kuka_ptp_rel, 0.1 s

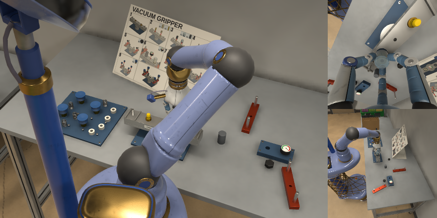R joints -114 -43 -107 122 -52 56 41, 430 -61 138, 0 -1 -100, 100 -8 0, 30, tips 0 -24 147, 19 11 147, -20 12 147. Torso joints 572. Base. Camera -602 -137 1145, 73 9 -68, 13 -99 1

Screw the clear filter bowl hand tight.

PTP_REL {A1 -0.04, A2 0.24, A3 -0.09, A4 0.00, A5 0.26, A6 -0.08, A7 0.94}
GRIP(14.6)
